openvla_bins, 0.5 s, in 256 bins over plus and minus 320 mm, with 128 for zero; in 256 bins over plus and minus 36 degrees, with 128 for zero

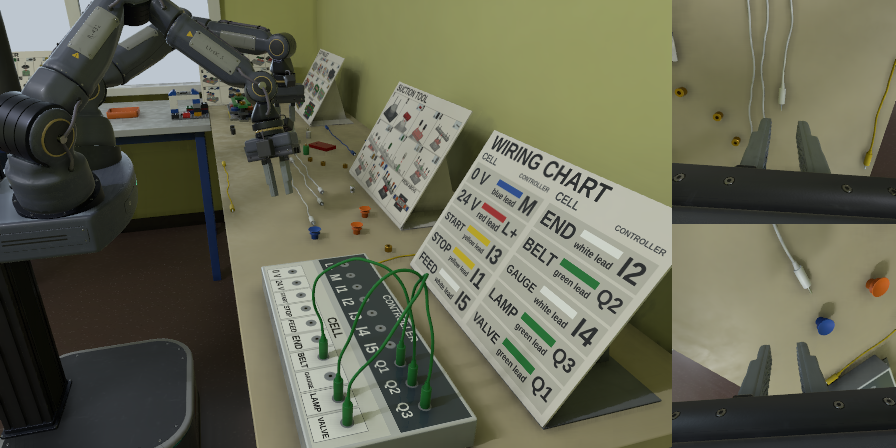R -123 -76 1095, 18 97 14, 93 -13 -34, 26. L -147 -283 1428, 1 91 42, -97 10 -20, 26. Base. Camera 1267, 0 -91 -42

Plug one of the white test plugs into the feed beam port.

138 131 134 76 91 134 59 128 128 128 128 128 128 59 128 128 128
